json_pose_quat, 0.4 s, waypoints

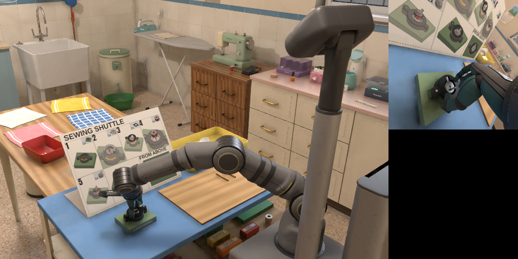R 497 307 44, -1 0 -100, 64 -77 -1, 20, tips 14 16 91, 14 60 92, 5 37 56. Base. Camera -454 842 833, 70 -58 -41, -64 -77 0
{"arm": {"position": [0.497, 0.307, 0.044], "rotation": [0.002, -0.940, -0.341, 0.003], "gripper": 0.020, "thumb": [0.014, 0.016, 0.091], "index": [0.014, 0.060, 0.092], "middle": [0.005, 0.037, 0.056]}, "base": [0.000, 0.000, 0.000]}

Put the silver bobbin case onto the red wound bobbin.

{"arm": {"position": [0.498, 0.307, 0.048], "gripper": 0.021, "thumb": [0.013, 0.018, 0.091], "index": [0.013, 0.066, 0.091], "middle": [0.005, 0.037, 0.062]}}
